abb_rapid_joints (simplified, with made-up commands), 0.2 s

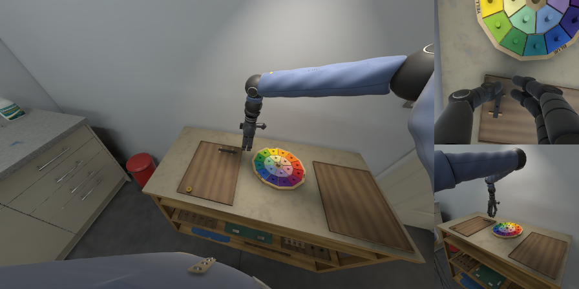R joints 102 10 -111 93 -71 10 -20, 760 81 108, 0 0 -100, -98 -22 0, 17, tips 0 -20 177, 15 19 178, -15 19 178. Torso joints 715. Base. Camera 135 26 714, 66 25 -70, 35 -94 0
MoveAbsJ [101.7,10.5,-111.0,92.9,-70.8,10.4,-20.5], v10, fine, tool0;
g_MoveTo 16.7;
Set_thumb [0.0,-20.3,176.5];
Set_index [15.2,19.2,178.3];
Set_middle [-15.2,18.6,177.9];
Set_torso [715.1];
Set_base [0.0,0.0,0.0];

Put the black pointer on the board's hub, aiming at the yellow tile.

MoveAbsJ [102.0,5.9,-111.3,89.4,-70.3,12.1,-16.6], v300, fine, tool0;
g_MoveTo 17.0;
Set_thumb [0.0,-20.3,176.4];
Set_index [15.2,19.4,177.8];
Set_middle [-15.2,19.0,178.0];
Set_torso [712.9];
